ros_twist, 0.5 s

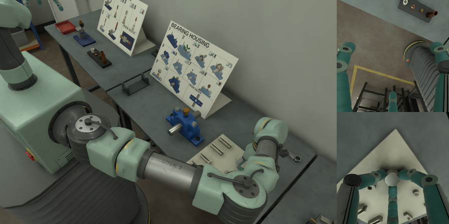R 411 -553 15, -1 0 -100, -99 -15 1, 27, tips 0 -23 146, 18 11 145, -18 10 145. L 379 554 325, 0 0 -100, 65 -76 0, 142, tips 0 82 147, 71 -41 147, -71 -41 147. Base. Camera -93 -565 792, 52 41 -75, 62 -78 0

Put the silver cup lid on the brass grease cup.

right_twist: {linear: {x: -0.002, y: 0.006, z: 0.192}, angular: {x: 0.00, y: 0.00, z: 0.03}}
right_gripper: {position: 0.012}
right_thumb: {thumb_x: 0.000, thumb_y: 0.000, thumb_z: 0.000}
right_index: {index_x: 0.000, index_y: 0.000, index_z: 0.000}
right_middle: {middle_x: 0.000, middle_y: 0.000, middle_z: 0.000}
left_twist: {linear: {x: 0.001, y: -0.001, z: 0.000}, angular: {x: 0.00, y: 0.00, z: 0.00}}
left_gripper: {position: 0.142}
left_thumb: {thumb_x: 0.000, thumb_y: 0.000, thumb_z: 0.000}
left_index: {index_x: 0.000, index_y: 0.000, index_z: 0.000}
left_middle: {middle_x: 0.000, middle_y: 0.000, middle_z: 0.000}
cmd_vel: {linear: {x: 0.000, y: 0.000}, angular: {z: 0.000}}
